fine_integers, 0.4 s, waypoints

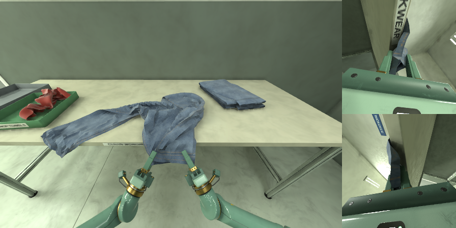R 528 -58 773, 75 47 46, 52 -1 -85, 9. L 521 71 776, 75 -46 47, -52 0 85, 33. Base. Head 0 37. Camera 238 0 1207, 80 0 -60, 0 -100 0
52786,-5799,77275,-10925,4155,-11613,857,52082,7093,77607,10801,4214,11569,3261,0,0,0,10,6487

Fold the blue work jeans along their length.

52212,-5939,78134,-12160,5737,-10527,488,51527,7104,78606,12043,5827,10483,3257,-1,-14,0,1,6507
